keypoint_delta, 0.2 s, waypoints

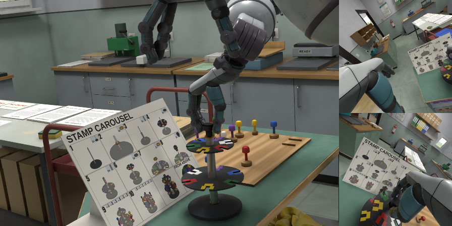R 70 349 1191, -1 100 0, -70 0 71, 27, tips 20 33 153, 34 81 155, 9 81 154. L 32 101 817, 0 100 0, 93 0 -37, 119, tips 21 14 152, 30 -130 154, 6 -130 154. Base. Camera 590, -2 25 97, 100 10 0

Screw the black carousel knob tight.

R500500501513500502487500498t500494500i500507500m500507500 L500500500 B500500500
